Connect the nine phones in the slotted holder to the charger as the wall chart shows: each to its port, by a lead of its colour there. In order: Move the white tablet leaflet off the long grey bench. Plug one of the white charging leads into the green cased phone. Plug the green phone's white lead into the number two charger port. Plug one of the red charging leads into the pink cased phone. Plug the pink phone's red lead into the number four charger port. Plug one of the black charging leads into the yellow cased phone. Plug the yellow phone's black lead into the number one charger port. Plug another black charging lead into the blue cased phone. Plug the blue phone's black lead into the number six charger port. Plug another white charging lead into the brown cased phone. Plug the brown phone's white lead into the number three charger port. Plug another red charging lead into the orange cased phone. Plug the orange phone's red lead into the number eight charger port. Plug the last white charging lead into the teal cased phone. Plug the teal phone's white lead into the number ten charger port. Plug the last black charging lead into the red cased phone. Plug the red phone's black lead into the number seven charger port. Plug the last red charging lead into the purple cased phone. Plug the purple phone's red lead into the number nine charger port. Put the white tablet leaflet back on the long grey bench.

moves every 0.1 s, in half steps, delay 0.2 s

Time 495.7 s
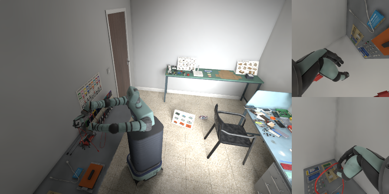C533 R367700454512572432409480463000t514531590i516544591m505538554e397712555 L366765458545531416588500547028t513481604i517440606m503440605e431724477

hold
hold
L503496500
L504496498
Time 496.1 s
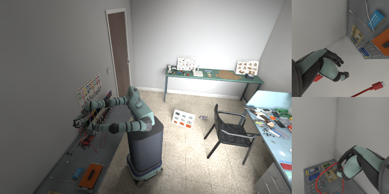C533 R367700454512572431409480463000t514531590i516544591m505538554e397713555 L366765458544531416589500546028t513481604i517440606m503440605e431724477

hold
hold
L503498502
hold
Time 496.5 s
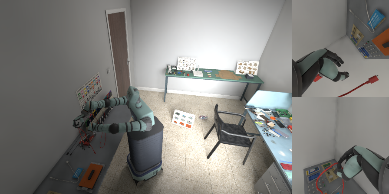C533 R367700454512572431409480463000t514531590i516544591m505538554e397713555 L367765458544531416589500546028t513481604i517440606m503440605e431724477

hold
hold
hold
hold
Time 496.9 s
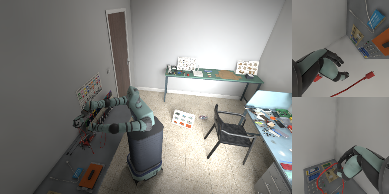C533 R367700454512572431409480463000t514531590i516544591m505538554e397713555 L367765458544531416589500546028t513481604i517440606m503440605e431724477

hold
hold
hold
hold
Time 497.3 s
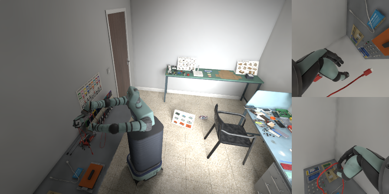C533 R367700454512572431409480463000t514531590i516544591m505538554e397713555 L367765458544531416589500546028t513481604i517440606m503440605e431724477

hold
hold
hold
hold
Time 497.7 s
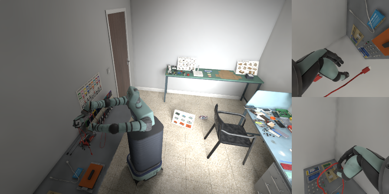C533 R367700454512572431409480463000t514531590i516544591m505538554e397713555 L367765458544531416589500546028t513481604i517440606m503440605e431724477

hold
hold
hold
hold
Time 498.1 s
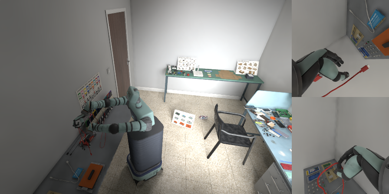C533 R367700454512572431409480463000t515531590i516544591m505538554e397713555 L367765458544531416589500546028t513481604i517440606m503440605e431724477

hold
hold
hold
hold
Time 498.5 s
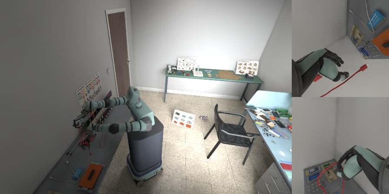C533 R367700454512572431409480463000t514531590i516544591m505538554e397713555 L367765458544531416589500546028t513481604i517440606m503440605e431724477

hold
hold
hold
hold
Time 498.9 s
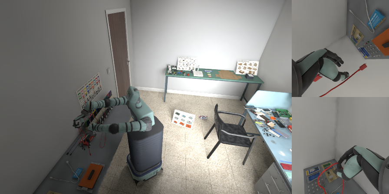C533 R367700454512572431409480463000t514531590i516544591m505538554e397713555 L367765458544531416589500546028t513481604i517440606m503440605e431724477

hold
R505498504500506500500
R506500505500512500500e501494506
R508502506500518500500e502496501
R510502510500522500500e502496497
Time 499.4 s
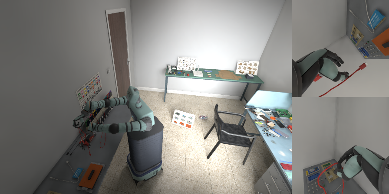C533 R367700454510572431408480466000t514531590i516544591m505538554e397712556 L367765458544531416589500546028t513481604i517440606m503440605e431724477

R511504509502526501500
R512504507502530501500
R512504507500530500500
R512506507500530500500
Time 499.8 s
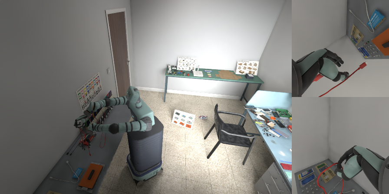C533 R368702455497572431403480483000t514531590i516544591m505538554e398711555 L367765458544531416589500546028t513481604i517440606m503440605e431724477

R511506509500528500500
R509504507500526500500
R508502506502520501500
R506500505502512501500
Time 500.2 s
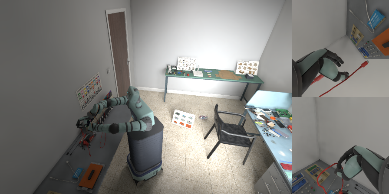C533 R370703456484572432402480503000t514531590i516544591m505538554e401710553 L367765458544531416589500546028t513481604i517440606m503440605e431724477

R505498504500506500500
hold
hold
hold
